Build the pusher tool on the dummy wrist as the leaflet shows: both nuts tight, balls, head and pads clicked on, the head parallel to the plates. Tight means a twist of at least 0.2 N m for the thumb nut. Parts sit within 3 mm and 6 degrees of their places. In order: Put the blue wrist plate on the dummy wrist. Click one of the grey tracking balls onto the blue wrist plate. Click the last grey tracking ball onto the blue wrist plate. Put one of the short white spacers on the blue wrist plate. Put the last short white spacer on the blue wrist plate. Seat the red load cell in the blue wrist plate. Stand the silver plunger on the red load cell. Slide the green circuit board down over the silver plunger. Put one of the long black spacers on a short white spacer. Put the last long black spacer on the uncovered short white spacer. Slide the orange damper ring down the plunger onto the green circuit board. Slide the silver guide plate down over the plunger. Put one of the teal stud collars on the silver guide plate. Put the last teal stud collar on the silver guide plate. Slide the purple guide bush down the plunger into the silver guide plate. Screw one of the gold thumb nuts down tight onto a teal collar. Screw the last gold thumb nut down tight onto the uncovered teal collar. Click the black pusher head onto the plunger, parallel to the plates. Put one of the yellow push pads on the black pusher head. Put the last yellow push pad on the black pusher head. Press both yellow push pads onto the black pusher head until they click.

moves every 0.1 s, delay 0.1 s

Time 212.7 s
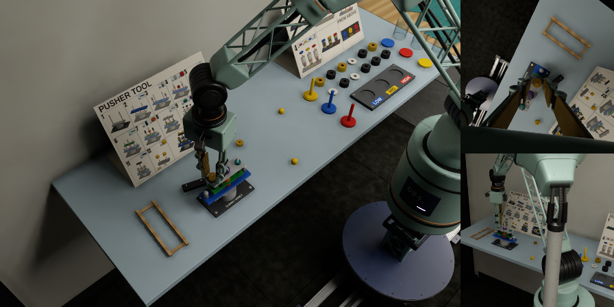C550 R488760450500600500405500532036e581604466

R500500501500461500500
R500500501500460500500
R500500500500460500500
R500500500500461500500
R500500500500461500500
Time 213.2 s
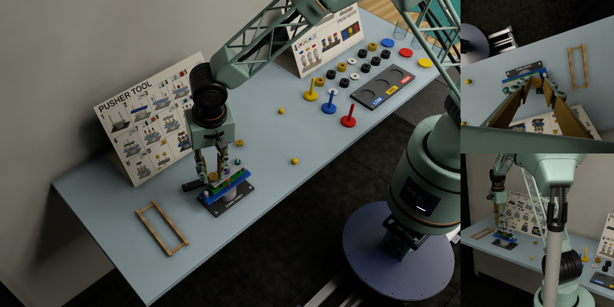C550 R488760450500600500409500458036e581604466

R500500500500461500500
R500500500500461500500
R500500500500461500500
R500500500500460500500
R500500500500460500500
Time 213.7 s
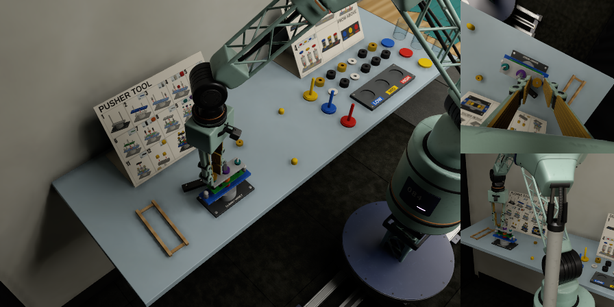C550 R488760450500600500462500407036e581604466

R500500500501461500500
R500500500501461500500
R500500500500461500500
R500500501500460500500
R500500500500460500500
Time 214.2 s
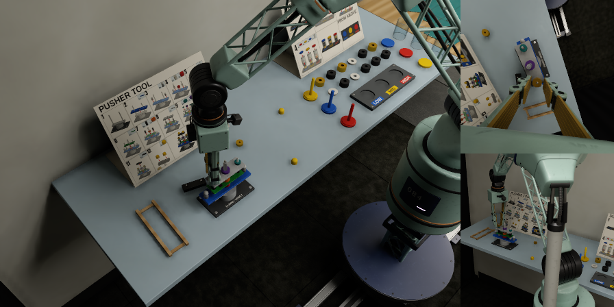C550 R489760450500600500536500407036e581604466

R500500499500461500500
R500500500500461500500
R500500500500460500500
R500500500500460500500
R500500500500461500500
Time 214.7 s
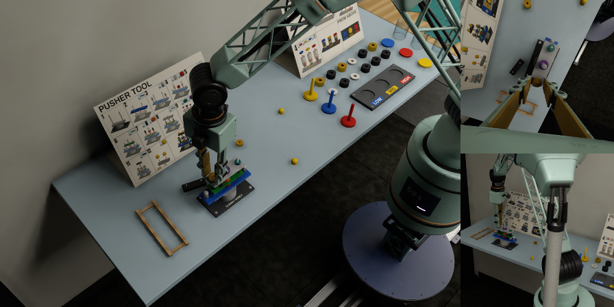C550 R488760450500600500590500456036e581604466

R500501500500461500500
R500501500500460500500
R500500500500460500500
R501499500500461500500
R500499500500461500500
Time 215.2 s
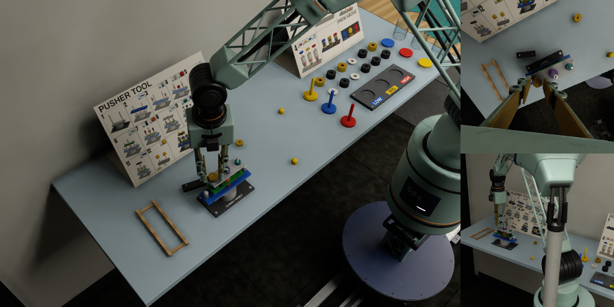C550 R488760450500600500597500522036e581604466

R500500500500468500500
R500500500500478500500
R500500500500488500500
hold
hold
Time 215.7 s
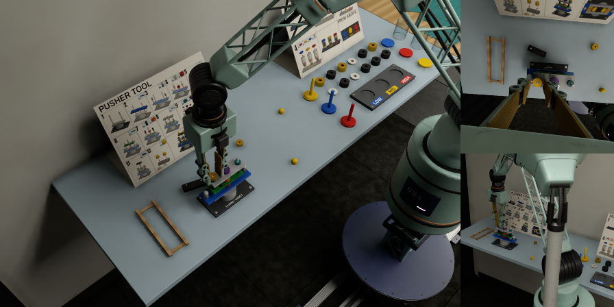C550 R488760450500600500578500562036e581604466

R500500500500501500464
hold
hold
hold
hold
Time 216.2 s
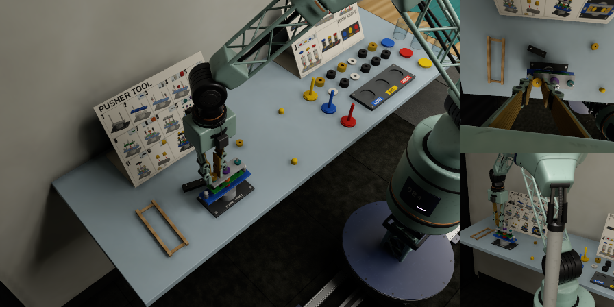C550 R488760450500600500579500561025e581604466

hold
hold
R500500500500506500500
R500500500500515500500
R500500500500526500500
R500500500500534500500
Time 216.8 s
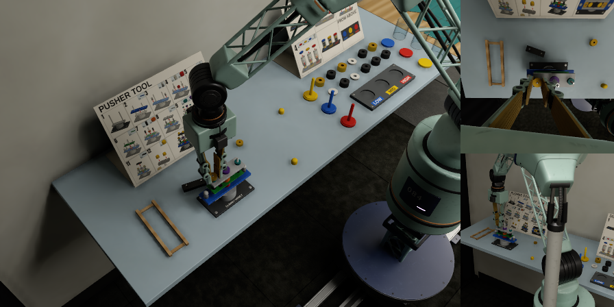C550 R488760450500600500585500553025e581604466

R500500500500538500500
R501499500500539500500
R501499500500539500500
R501499500500538500500
R500499500500538500500
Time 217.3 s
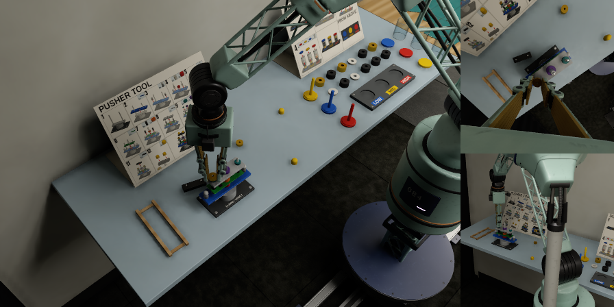C550 R488760450500600500599500486025e581604466

R500499500500539500500
R500499500500539500500
R500499500500539500500
R500499500500539500500
R500499500500539500500
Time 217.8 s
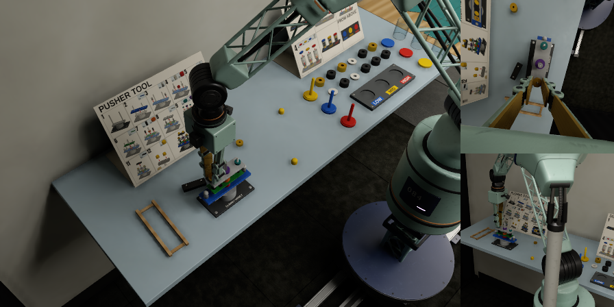C550 R488760450500600500558500418025e581604466

R500499500500539500500
R500499500500539500500
R500499500500539500500
R500499500500538500500
R500499500500538500500
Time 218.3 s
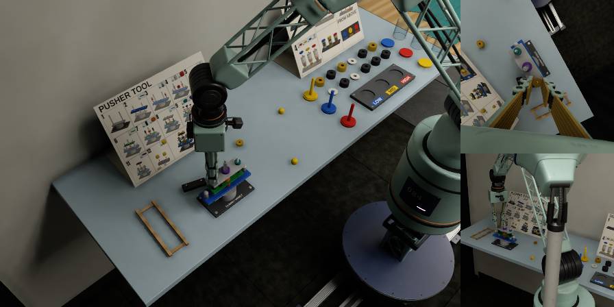C550 R488760450501600500495500400025e581604466

R500499500500539500500
R500499500500539500500
R500499500500539500500
R500499500500540500500
R500499499500540500500
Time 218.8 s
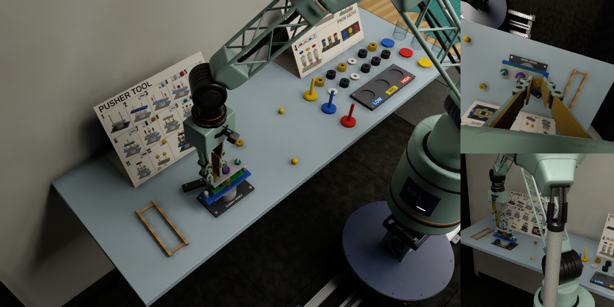C550 R488760450501600500430500429025e581604466

R500500499500540500500
R500500499500540500500
R499500500499541501500
R499500501499540501500
R499499501500532500500
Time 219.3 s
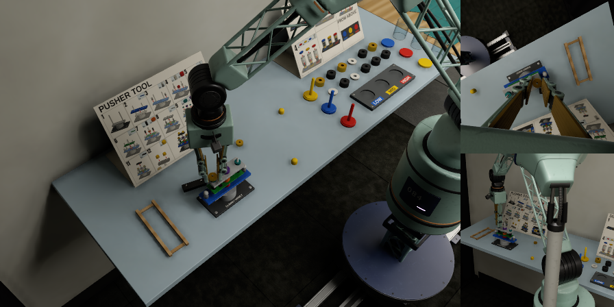C550 R488760450500600499400500502026e581604466

R499499500500523499500
R499499499500513500500
hold
R499499500500503501500
hold
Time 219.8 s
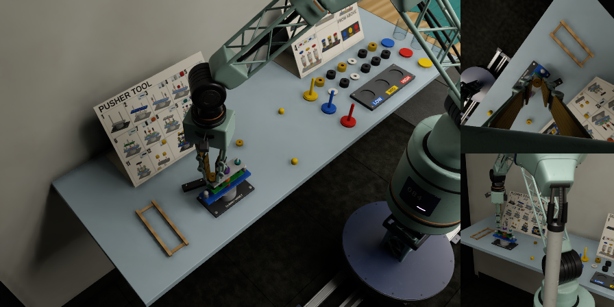C550 R488760450500600499405501530025e581605466

hold
R499499500500501501515
R499499500500501501511
hold
hold
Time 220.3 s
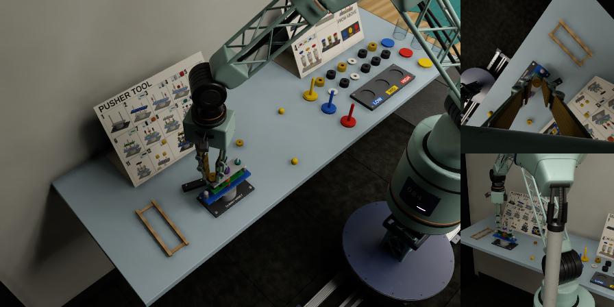C550 R488760450500600499405500531040e581604466

R501501500
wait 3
R500500500
hold
hold
R500501500
hold
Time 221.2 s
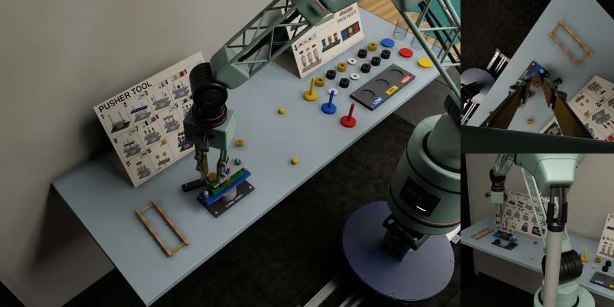C550 R488760450500600499405500531036e581604466

hold
hold
R500492501
R500483502
R502469504
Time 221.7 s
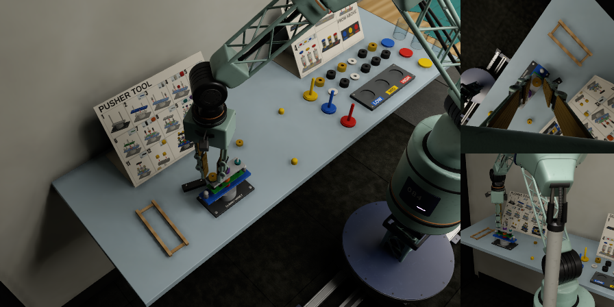C550 R488757450499600499405500531036e583603467

R503463509500498499500
R507470519500488499500
R510488528500477499512
R512504532500469499500
R511512532500465499500
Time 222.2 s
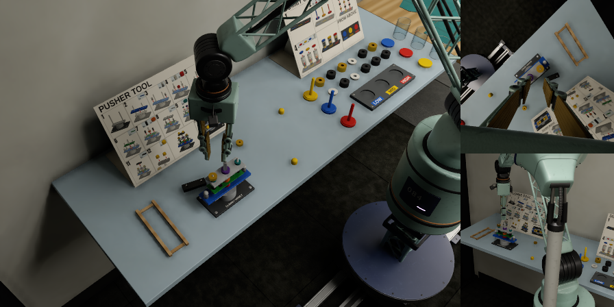C550 R492746461500600499400500502037e590596473

R511515531501464500500
R511515531501464500500
R511515531501464500500
R509518531501464500500
R509518530501464500500
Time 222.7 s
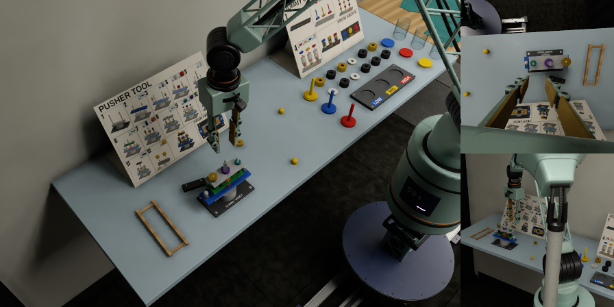C550 R498755478500600499422499438048e590596482

R510517529501465500500
R510517529502465500500
R509516529502465500500
R509515530501464500500
R511517531501464500500
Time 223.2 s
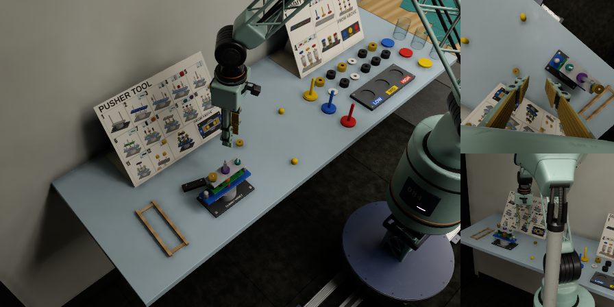C550 R502763492500600499471499404048e589597488

R512517530501464500500
R513518529501464500500
R512520527501465500500
R509523524501466500500
R505525518502468500500
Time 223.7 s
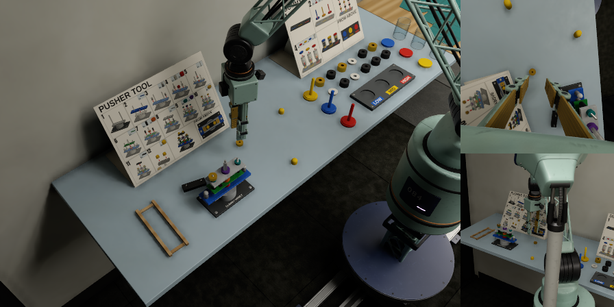C550 R509775509500600499544499410048e585601499

R502523511502474500500
R501518504501480500500
R500513502501487500500
R500507500501493501500
hold
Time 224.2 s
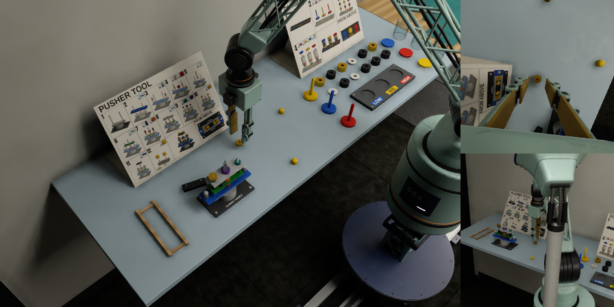C550 R510784513501600500571500429048e580605501

hold
R500500500500500500500
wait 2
R500507500
R501515501
R501520501
